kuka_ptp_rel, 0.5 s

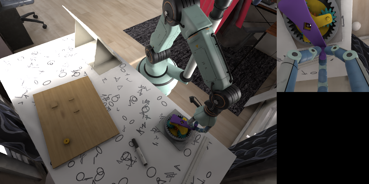R joints -59 11 105 -14 57 -58, 258 373 104, 0 0 -100, -56 83 0, 7, tips 0 -12 146, 10 6 146, -10 5 146. Torso joints 48. Base. Camera 686 252 753, -54 -26 -80, -54 84 9

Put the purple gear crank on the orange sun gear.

PTP_REL {A1 0.21, A2 0.28, A3 0.73, A4 -0.14, A5 -1.03, A6 0.09}
GRIP(11.5)
